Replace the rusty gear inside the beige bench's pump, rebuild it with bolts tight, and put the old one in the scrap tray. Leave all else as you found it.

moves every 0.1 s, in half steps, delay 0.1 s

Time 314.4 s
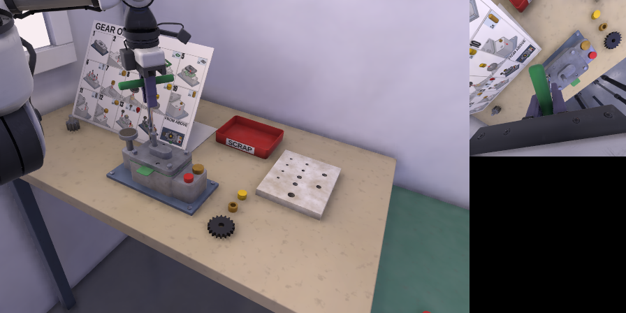C535 R459582414503600501554499416016e375534378

R496506500
hold
R494506501
hold
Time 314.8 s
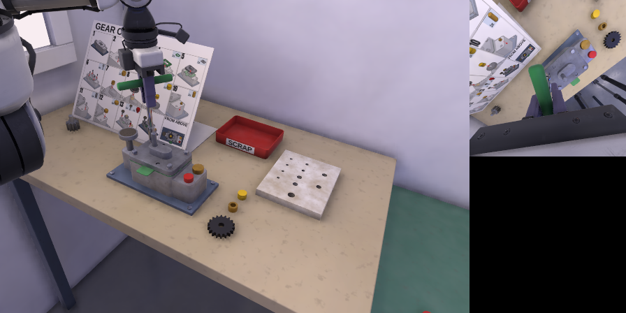C535 R458582414504600501554499416016e374534377

R495504503
R498504504
R500506504
R500506504
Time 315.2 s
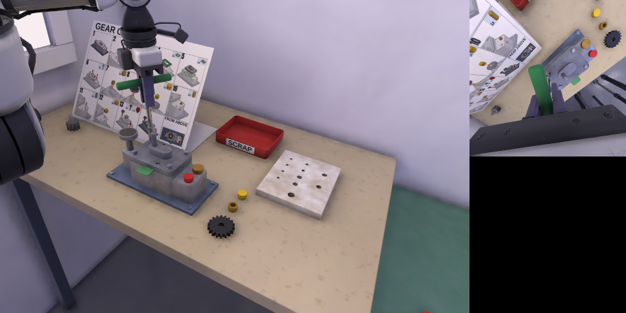C535 R457582414503600500554498416016e374534377

R502504503
R503504505
R505506504
R506504501
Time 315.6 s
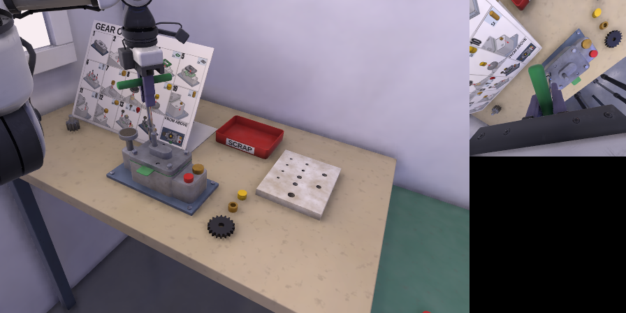C535 R458582415503600500554499416016e375534378

R506504499
R505504497
hold
R502506496
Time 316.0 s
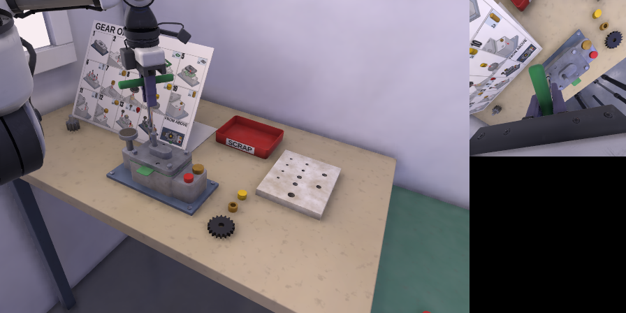C535 R458582415502600501554499416016e375533378

R500506496
hold
R496504498
R497504499
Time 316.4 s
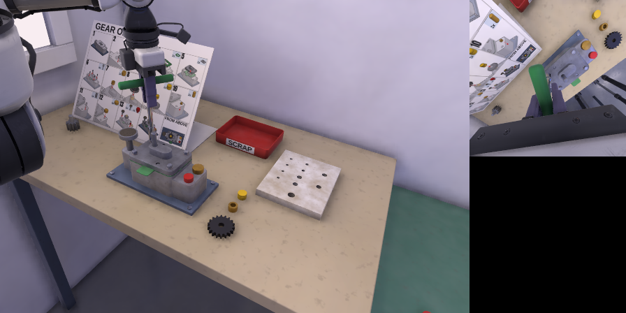C535 R459582414503600501554499416016e375534378

R497506499498504501500
hold
R498506501498498501500
R498504501498492501500
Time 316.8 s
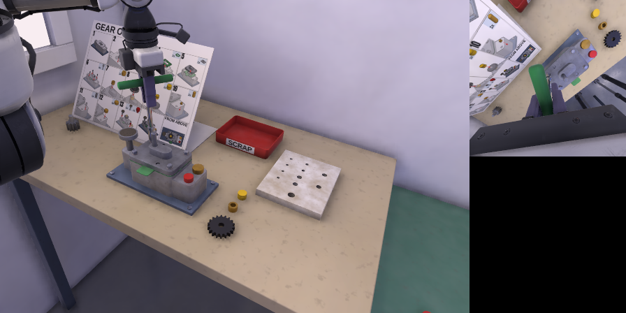C535 R458582414503600501553499415016e374534377

hold
R499506498501500502500
R499506498501506502500
R499506503498508501500
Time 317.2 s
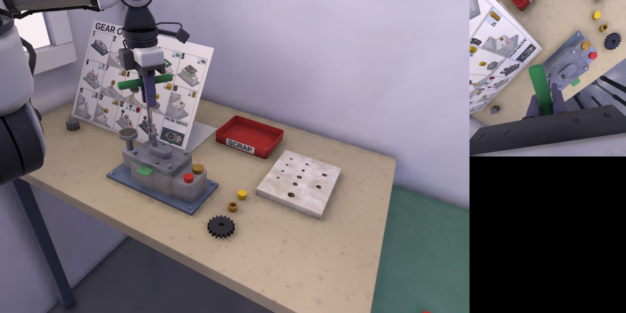C535 R458582414503600501555499417016e374534377

R499504503498502501500
R501506502498494501500
R500506500500492500500
R500506500500498500500
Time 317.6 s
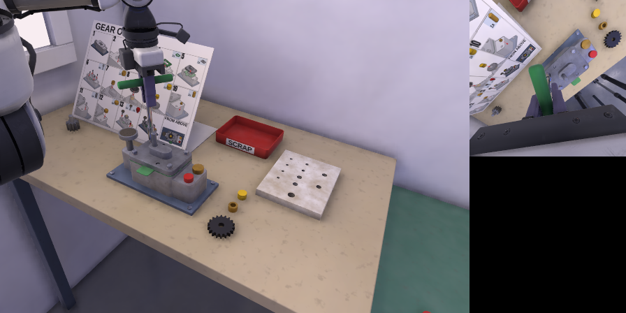C535 R458582415503600500554499416016e375534378

R502504499500504500500
R501504497500508500500
R501506497500504500500
R503506498500496500500
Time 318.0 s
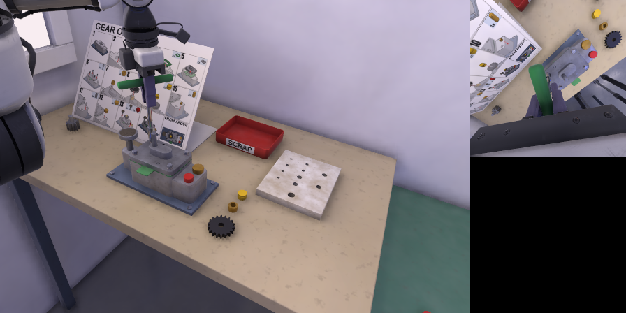C535 R458582414503600501553499415016e375534378

R502504499498492501500
hold
R497506499497504499500
R498506497500508500500
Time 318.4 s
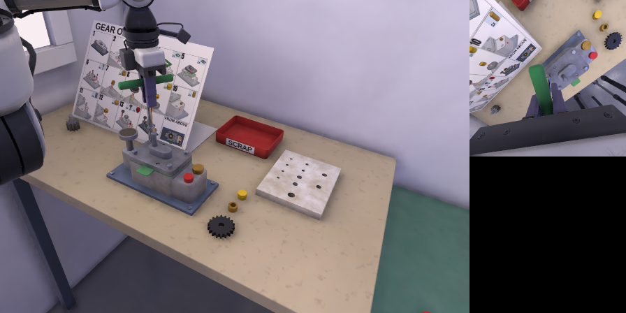C535 R458582414503600501555499417016e375533378

R497506499
R497504502498498501500
R498504501498492501500
R499506503
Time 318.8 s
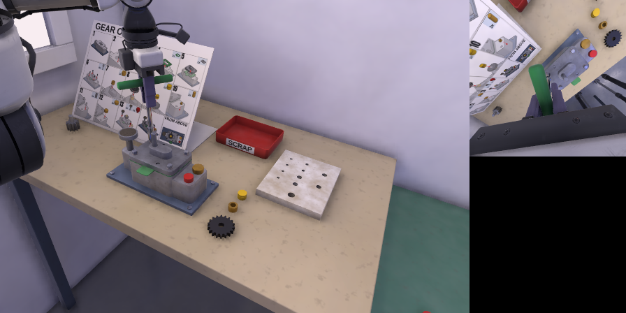C535 R458582414503600501553499415016e374534377

R498506504500500500500
R500506504498506501500
R501504502500506500500
R503504501500500500500
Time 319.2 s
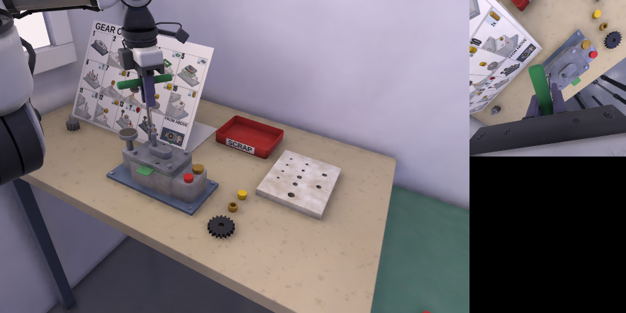C535 R458582415503600500554498416016e374534377

R506504501500494500500
R506506499500494500500
R505504497500500500500
R501504494502506499500
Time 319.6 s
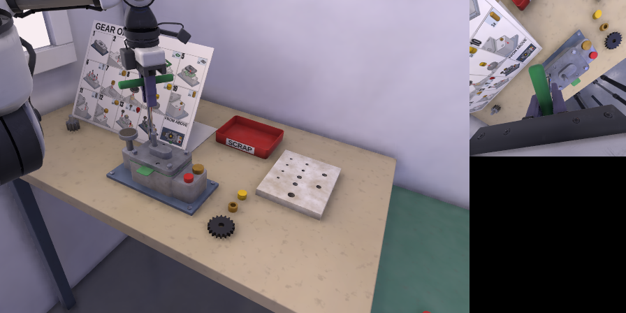C535 R459582415502600500555499417016e375533378

R499506498499508498500
R498506497499502498500
R499504498497494499500
R499504498498492501500
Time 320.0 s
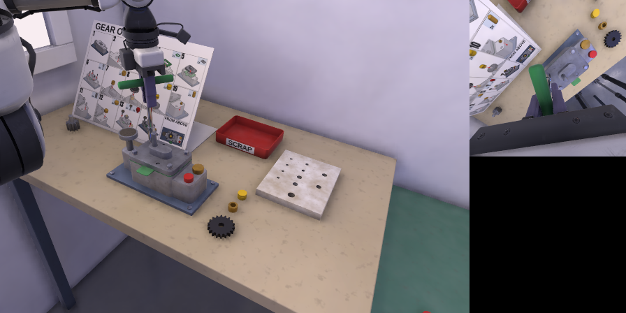C535 R458582414503600501553499415016e374534377

R496506498498496501500
R497506499498504501500
R496506500498508501500
R495504503
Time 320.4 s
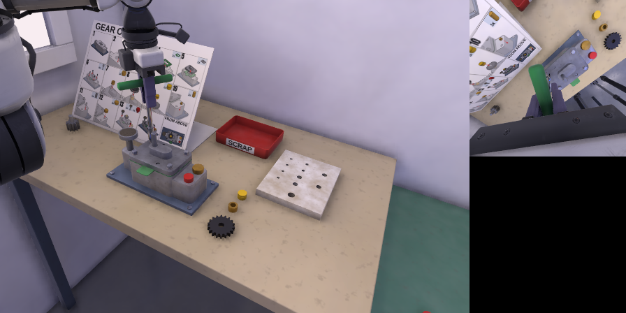C535 R458582414504600501555499416016e374533377

R496506500501496502500
R498506501501492502500
R499504503
R499504506498502501500
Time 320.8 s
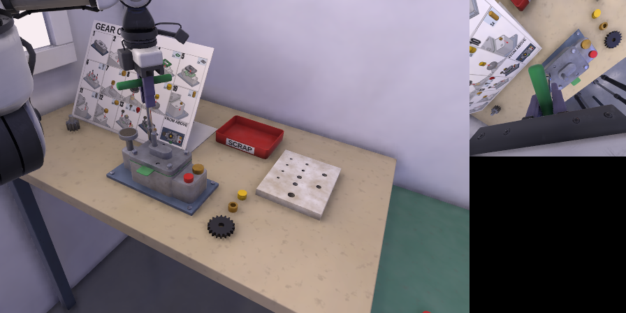C535 R458582414503600501555499416016e374533377

R499506506500506500500
R502506503500506500500
R506504501501500502500
R504504502500494500500
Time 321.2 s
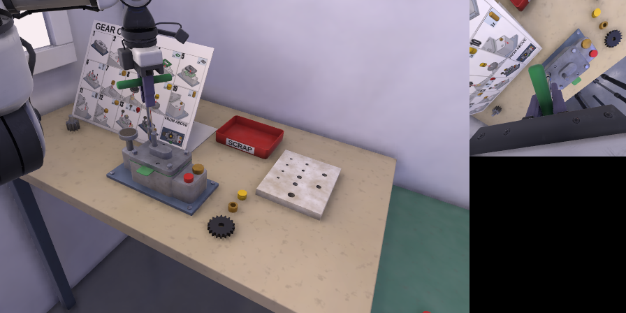C535 R458582415503600500553498415016e374534377

R506506501500494500500
R504504502499500498500
R505504497502506499500
R503504498502506499500
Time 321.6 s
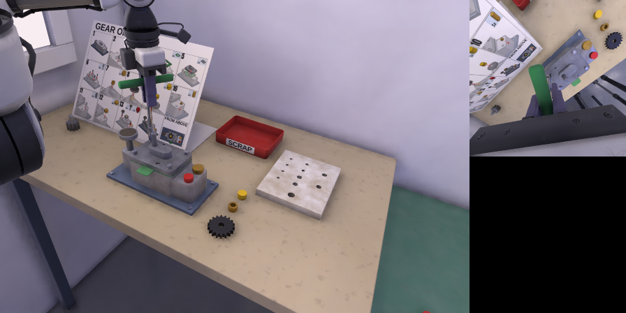C535 R458582415502600500555499416016e375533378

R503506498500500500500
R500504500497494499500
R501504497499494498500
R500506496
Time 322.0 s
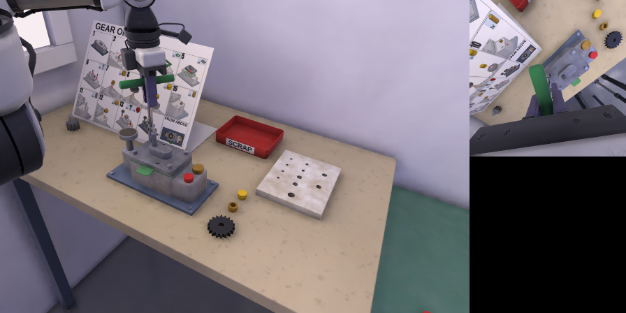C535 R459582415502600500554499416016e375533378

R501506494500504500500
R500504496498508501500
R498504497498504501500
R497506499498496501500
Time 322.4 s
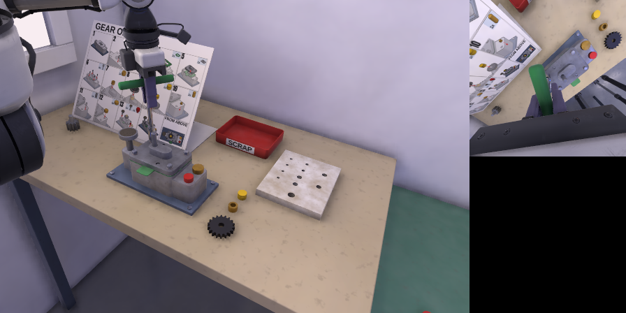C535 R459582414503600501553499415016e375533378

R496506500498492501500
R494504499498496501500
R494506501498504501500
R497506502498508501500
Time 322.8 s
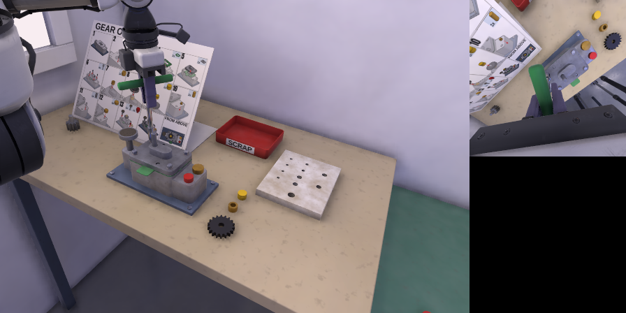C535 R458582414503600501555499417016e374533377

R498504504
R501504502501498502500
R501506502501492502500
hold
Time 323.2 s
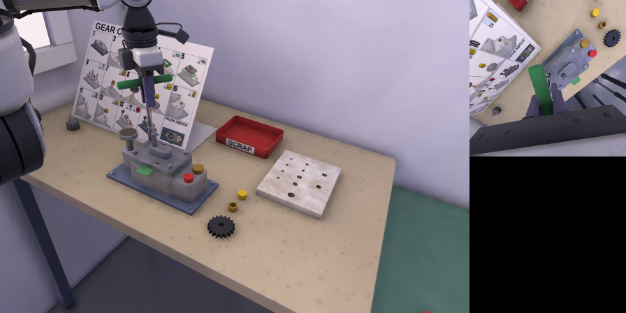C535 R458582414503600500553498415016e374533377

R501504502500500500500
R501504502500506500500
R502506503500506500500
R501504502500500500500
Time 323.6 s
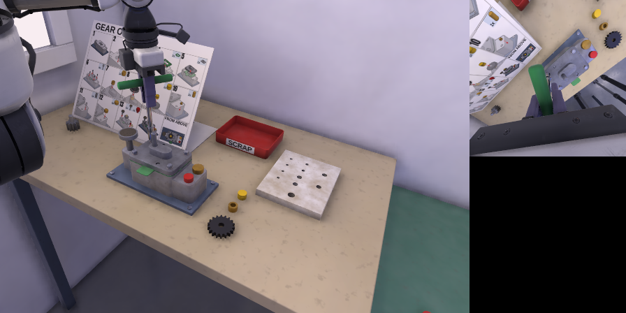C535 R458582414503600500554499416016e375533377

R503504501500494500500
R502506499
R502504499500500500500
R502504499500506500500
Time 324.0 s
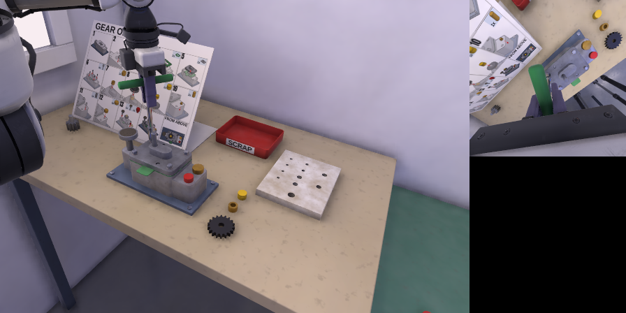C535 R458582415502600500555499417016e375533378

R501506497500506500500
R499506498499502498500
R499504498499496498500
R500504500497492499500
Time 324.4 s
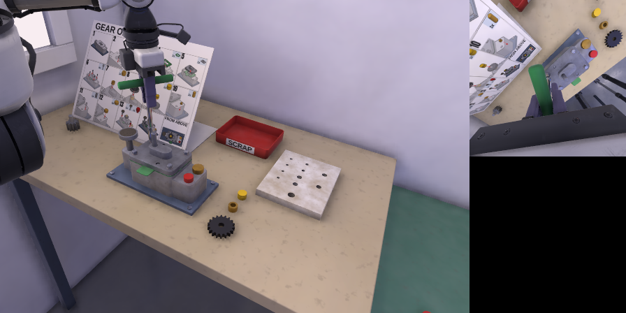C535 R458582414503600501553499415016e375533377

R502504499498496501500
R500506500498504501500
R498506497500508500500
R497504499
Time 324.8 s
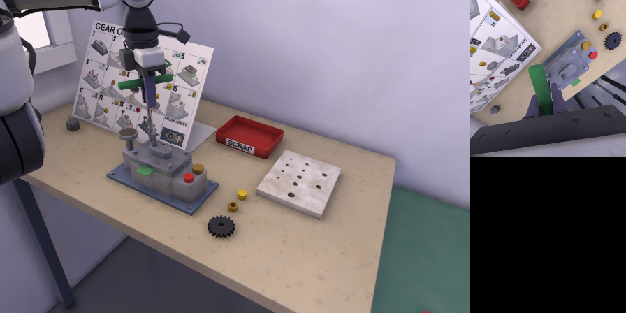C535 R458582414503600501554499416016e375533377

R498506501498498501500
R499504503498492501500
hold
R501506502501502502500
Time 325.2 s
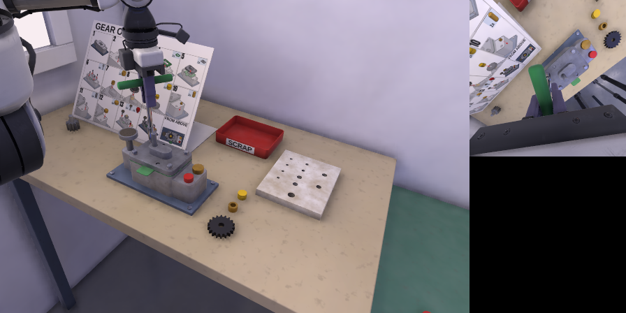C535 R458582414503600500555498416016e374533377

R501506502501508502500
hold
R501504502500498500500
R501504502500494500500
